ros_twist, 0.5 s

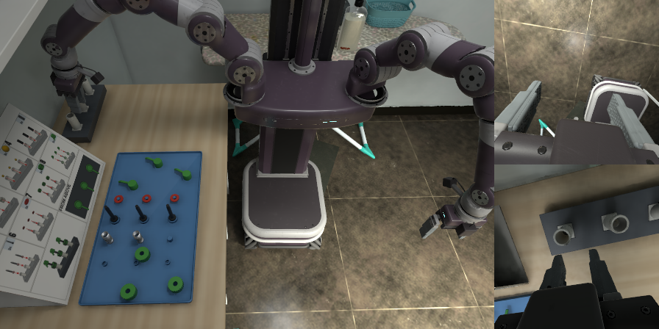R 97 -710 920, 0 -17 -98, -100 -1 0, 35. L 451 372 777, 0 0 -100, 0 -100 0, 94. Base. Camera 839 -183 1633, -59 0 -81, -1 100 1

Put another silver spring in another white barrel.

right_twist: {linear: {x: 0.253, y: 0.114, z: 0.032}, angular: {x: -0.01, y: 0.01, z: 0.27}}
right_gripper: {position: 0.039}
left_twist: {linear: {x: 0.000, y: 0.000, z: 0.000}, angular: {x: 0.00, y: 0.00, z: 0.00}}
left_gripper: {position: 0.094}
cmd_vel: {linear: {x: 0.000, y: 0.000}, angular: {z: 0.000}}
